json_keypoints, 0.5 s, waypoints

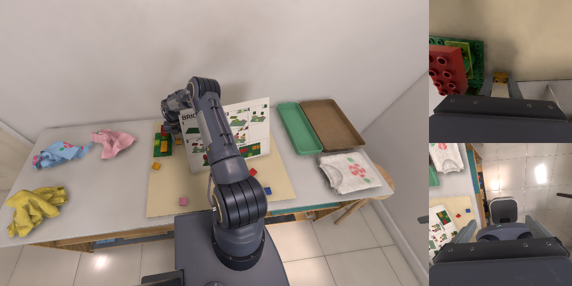R 376 32 485, 0 0 -100, 0 -100 0, 110. L -135 677 28, -1 -18 -98, 100 -2 0, 30. Base. Head 82 55. Camera -19 74 832, 8 57 -82, 99 -14 0
{"right": {"points": [375.7, 32.2, 605.0, 375.6, 97.0, 484.9, 375.5, -33.0, 485.0]}, "left": {"points": [-134.1, 698.4, 145.7, -109.6, 676.9, 27.5, -160.1, 677.8, 27.7]}, "base": [0.0, 0.0, 0.000], "head": [1.430, 0.961]}

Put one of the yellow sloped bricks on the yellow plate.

{"right": {"points": [375.8, 32.1, 604.9, 375.7, 97.0, 484.9, 375.6, -33.0, 485.0]}, "left": {"points": [-136.7, 701.8, 176.1, -127.4, 680.8, 57.9, -147.4, 681.1, 57.9]}, "base": [0.0, -0.1, 0.000]}
